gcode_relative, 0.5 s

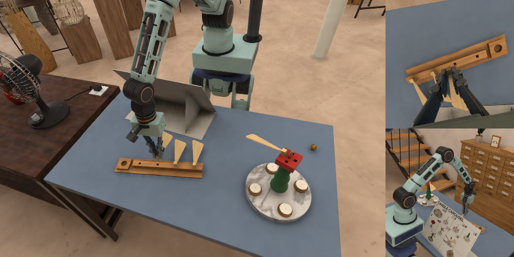R 560 -85 106, 4 1 -100, 13 -99 -1, 12. Base. Camera 971 266 771, -62 -29 -73, -34 94 -9

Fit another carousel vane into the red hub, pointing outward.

G91 G1 X17.4 Y91.4 Z56.9 A1.8 B0.4 C-26.1 S0.0
